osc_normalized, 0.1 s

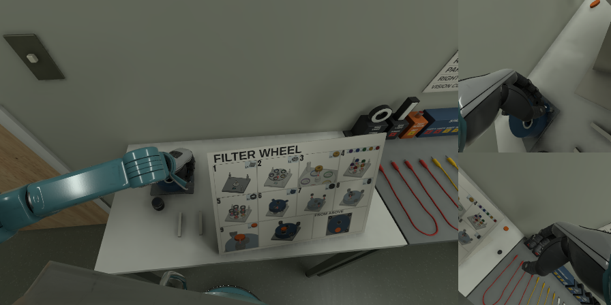R 468 -438 343, 0 0 -100, 92 39 0, 34, tips 15 22 125, 24 72 125, 6 71 125. L 418 196 89, 0 0 -100, -100 3 0, 17, tips 15 -29 124, 23 -61 125, 6 -61 125. Base. Head 10 52. Camera 121 14 620, 60 11 -79, 18 -98 0

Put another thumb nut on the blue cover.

[0.000, 0.000, 0.000, 0.000, 0.000, 0.000, 0.28, 0.000, 0.000, 0.000, 0.000, 0.000, 0.000, 0.000, 0.000, 0.000, 0.001, -0.002, -0.016, 0.000, 0.000, 0.000, 0.96, 0.000, 0.000, 0.000, 0.000, 0.000, 0.000, 0.000, 0.000, 0.000, 0.000, 0.000, 0.000, 0.000, 0.000]
